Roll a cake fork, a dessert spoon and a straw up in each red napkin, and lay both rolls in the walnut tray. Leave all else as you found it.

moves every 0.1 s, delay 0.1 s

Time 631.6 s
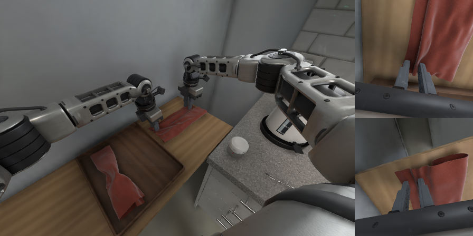C545 R511609379495600497567501425018e559537327 L474609345509599508567500426018e427547282 E478545

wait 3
R500498500 L500495500500500500504
R500495500500500500505 L500489500500501500500
R500492500 L500484498
R500490501 L499480495500503501504
R500487501500500499500 L494476490500507501500
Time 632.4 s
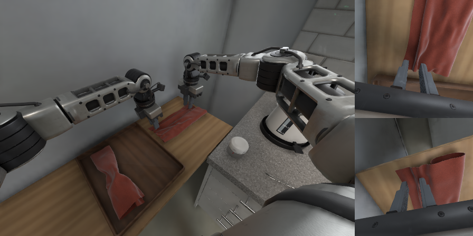C545 R511606379495600497567501425023e560536327 L474602344509599508565500424026e425544282 E478545

R500486499500500499504 L490475483499510501504
R499487497 L487479477498510502500
R500488497500500500506 L486485474498511502500
R502489494500500499500 L485489474499513501500
R502490490500500499507 L486493475499514501503
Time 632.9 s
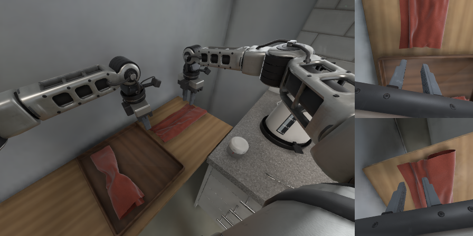C545 R511599378497600497567500426033e562532327 L467592332508600505548501412030e412539278 E478545

R501491489 L487495476499515502500
R501494488500500500504 L487497476499515502500
R501496487501500499500 L486497476499515501500
R500497488501500499505 L486495476499515501504
R499498488 L487495477499515501500
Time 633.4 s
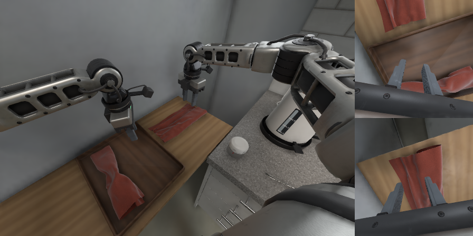C545 R512596371498600499567500426049e568530326 L460590318506600502521501402037e401538271 E478545

R498499488500500499504 L487497477499515501500
R497500488 L487498478499515502500
R495500487500500499504 L487498479500515502504
R495500487 L488500480500515501500
R496499487501500499505 L489501480499515501503
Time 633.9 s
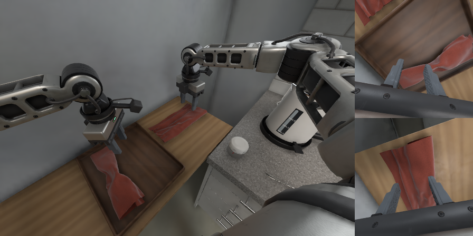C545 R510595364499600499567500425057e570529326 L453588307503600501492501400041e393537264 E478545

R497499487 L489501481499515501500
R497499487500500500503 L489500482500515501503
R497500488 L490500484500514501500
R496502488 L491500486500514501500
R496503489e500498500 L492500488500514501500
